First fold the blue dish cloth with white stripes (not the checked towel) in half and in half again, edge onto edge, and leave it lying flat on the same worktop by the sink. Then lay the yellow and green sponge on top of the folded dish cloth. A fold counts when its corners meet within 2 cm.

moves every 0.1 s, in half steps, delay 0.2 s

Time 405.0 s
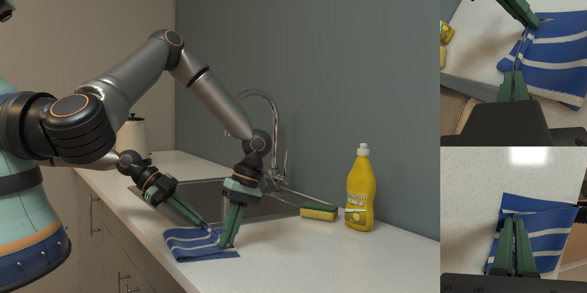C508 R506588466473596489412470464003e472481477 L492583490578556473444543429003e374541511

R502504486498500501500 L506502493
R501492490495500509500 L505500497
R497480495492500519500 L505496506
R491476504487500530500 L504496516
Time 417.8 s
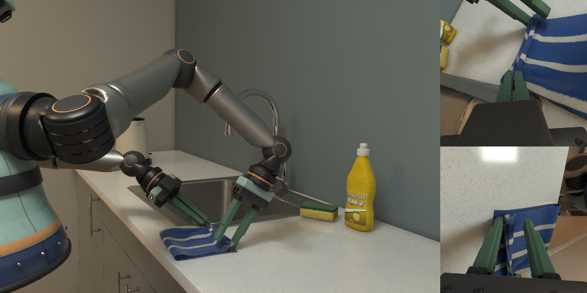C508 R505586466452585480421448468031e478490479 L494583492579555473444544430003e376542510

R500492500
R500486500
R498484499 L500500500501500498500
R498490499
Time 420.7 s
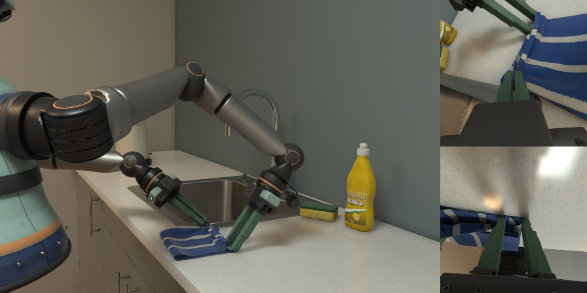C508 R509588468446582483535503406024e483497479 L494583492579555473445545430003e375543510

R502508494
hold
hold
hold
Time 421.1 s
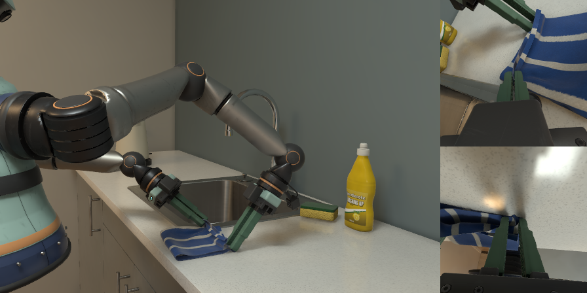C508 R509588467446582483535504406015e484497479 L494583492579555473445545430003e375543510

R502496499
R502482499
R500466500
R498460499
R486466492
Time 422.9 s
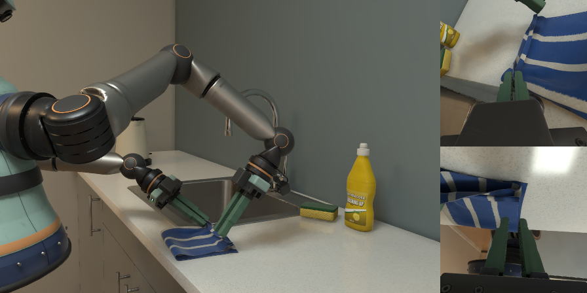C508 R502579463446582483535503406014e477488479 L496583492581552473446550432003e375544509

L507500498505502489500
L504500499504502493500
hold
hold
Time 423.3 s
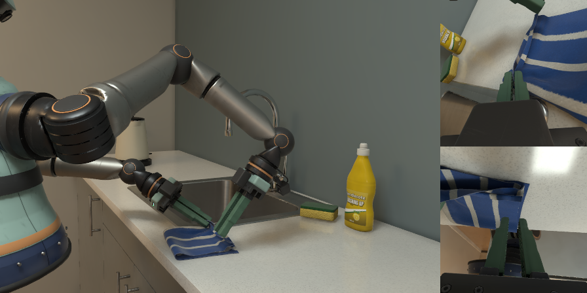C508 R502579463446582483535503406014e477488479 L497583491584547474449556435003e375547508

hold
hold
R506508508502500486500
R512518516505500470500 L500500500500500500511
R514520517508500465500 L500498500
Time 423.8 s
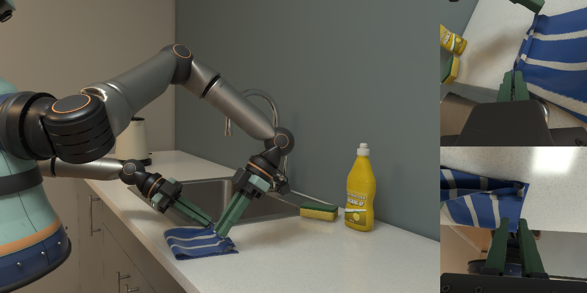C508 R503580463449585483535503406014e475488480 L497583491584547474449556435003e375547508

R514522510510500467500 L500496500500500500515
R513524506511500470500 L498494499
R509522505510500472500 L496494501
R503512503506500481500e488476490 L495496503
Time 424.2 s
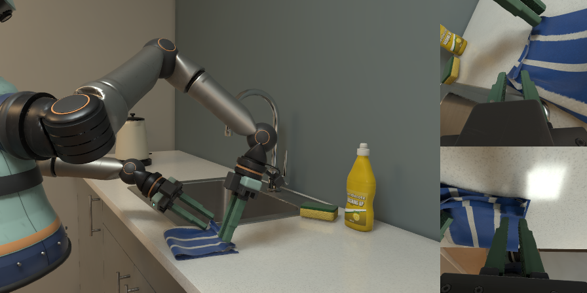C508 R506585466472595490535500406014e466484482 L497582491584547474449556435022e375546508

Re511472478 L498498501
R502502501e519476476 L498498501
R504506501501500498500e511494491 L488490505500500500503
R505510504501500496500e501508504 L474482509
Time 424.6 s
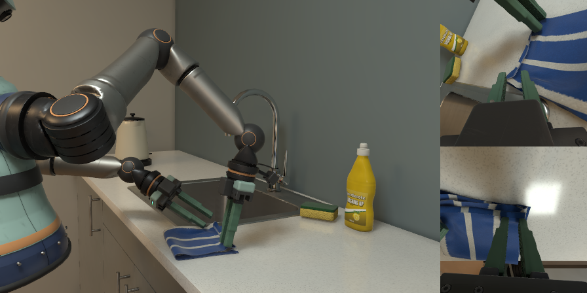C508 R506586466480598492535500406014e467479478 L497581492584547474449556435022e374546509

R504510501e500510508 L466474511
R502502501e499504504 L461468512
R499484502 L463470512
R494464505502500499500 L463474512499500502500e469476526
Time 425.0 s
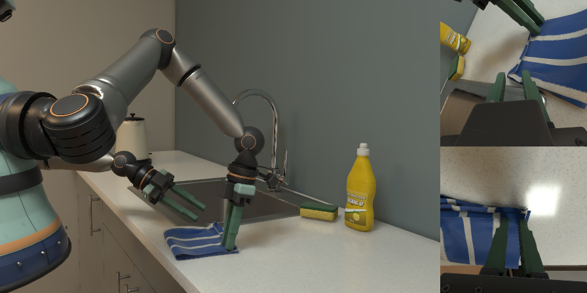C508 R507588467482598493535500406014e467480479 L490576494584547474449556435025e367542515

R486454513503500497500 L461470514498500506500e469468526
R478454525502500492500 L461470514495500511500
R467466542503500488500 L463472512493502517500
R458478557504500485500 L468476511492502519500
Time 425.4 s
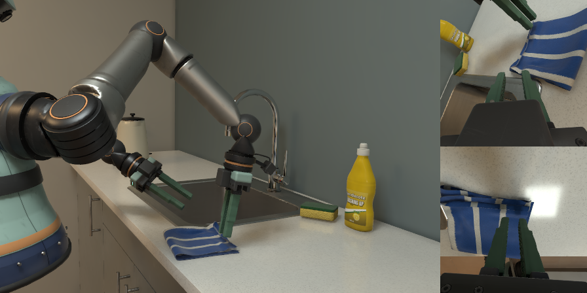C508 R504579470485599494535500406014e458475478 L481570497582550474447553434025e360536521

R462490560504500485500e428488498 L474480509494500515500
R469496558506500487500 L479486506494500513500
R475502551505500489500 L486490506495500509500
R478504541505500491500e466500501 L488494505496500507500
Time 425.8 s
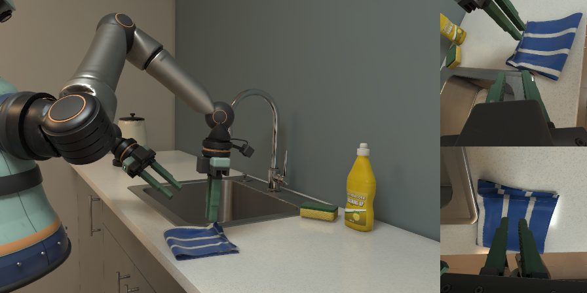C508 R496576482496600498535500406014e443472478 L475566499576558470441543432025e358531523

R487502523e487496496 L493496502499500504500
Re499498498
hold
hold
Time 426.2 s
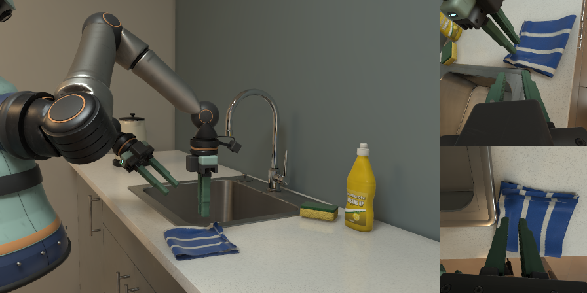C508 R494576488500600500535500406014e438473478 L473565500574560470439540431025e357530523

R505502491500500500517 L509512484499500504496
R509504482500500500532 L520526466495500509493
R513504477 L525530457495498511500
R515504477500500500536 L522530459495498511500
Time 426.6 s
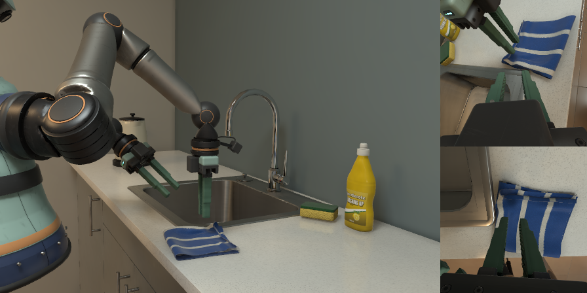C508 R494577486500600500535500406026e439472478 L475567496572562469438537431018e361530522

R513506477 L522532459495498511500
R514510475500500500531 L524536459494498513496e540502476
R516514473 L524538461495500511500e538502476
R516518475500500500517 L523538465498500508500
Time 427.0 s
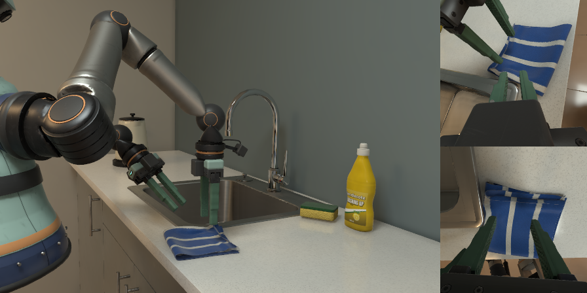C508 R497578481500600500535500406062e444471477 L481575487566567467436528428014e369531517

R514524481 L517540472498500506500
R512526487 L511538482499498504500
R509528492 L507534492
R507524498 L503526497
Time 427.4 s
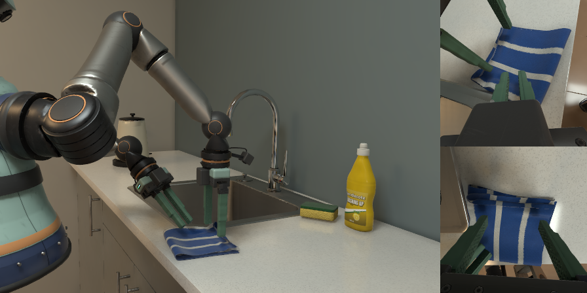C508 R501583476500600500535500406079e451472477 L484583481563570466435524428014e376534512

R512516503 L501516498
R517506507
R521502508
R523502507
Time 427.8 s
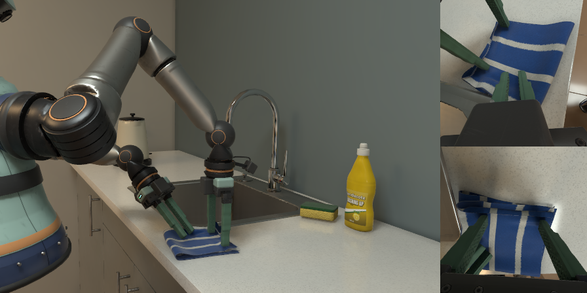C508 R503587477500600500535500406079e454475479 L485587480564569466435524427014e376536511

R524502509
R522504509
R513508506
R506512502
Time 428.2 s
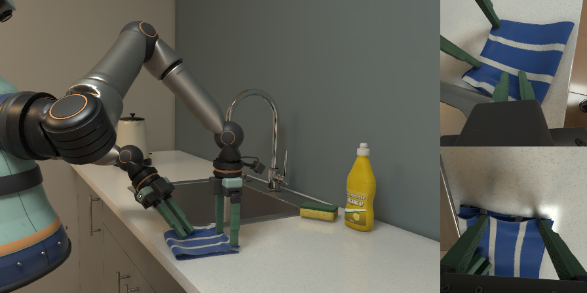C508 R508587479500600500535500406079e458477480 L485587480564570466435524427014e376536512

R502508501
R500502500
R500488500
R500472500499500502500
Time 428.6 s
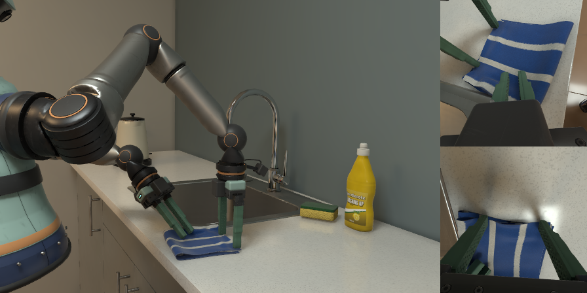C508 R509588479500600500535500406079e459478480 L485587480564570466435524427014e376536512

R498460499498500506500
R496454501496500507500
R496452499495500509500
R494454498497500512500
